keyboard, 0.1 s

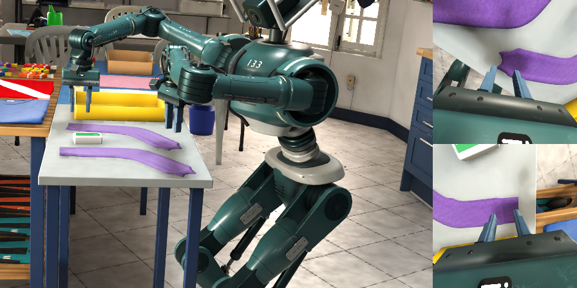R -378 490 1987, 0 100 0, -98 -1 -21, 36. L -85 492 1859, 1 100 0, -61 0 80, 36. Base. Camera 559, 2 28 96, 100 -8 0

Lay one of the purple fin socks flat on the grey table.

R> a2 f3 w4 e1 L> a2 f4 w5
